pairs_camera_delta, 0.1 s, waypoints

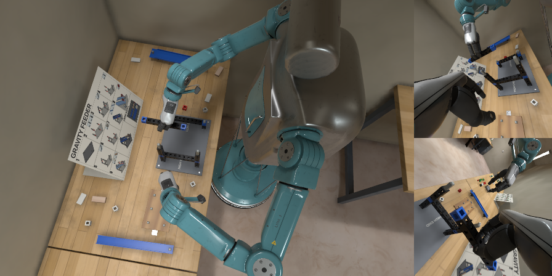R -171 -60 1099, -38 28 88, -17 92 -36, 15, tips 15 32 124, 21 62 125, 4 62 125. L -132 176 1006, -5 36 93, 43 85 -30, 22, tips 15 -21 124, 16 -73 125, 6 -43 74. Base. Camera 1282, 5 -36 -93

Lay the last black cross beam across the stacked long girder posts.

R: position x=+14 y=+16 z=-5 rotation rx=-0.4 ry=+0.5 rz=+0.4 grip=-14 thumb thumb_x=+1 thumb_y=+10 thumb_z=-3 index index_x=+0 index_y=-8 index_z=-3 middle middle_x=+0 middle_y=-4 middle_z=-1 | L: position x=+0 y=+0 z=+0 rotation rx=+0.3 ry=+0.1 rz=-0.3 grip=-1 thumb thumb_x=+0 thumb_y=-1 thumb_z=+0 index index_x=-1 index_y=+1 index_z=+0 middle middle_x=+0 middle_y=+0 middle_z=+0 | base forward=+0 left=+0 turn_left=+0.0
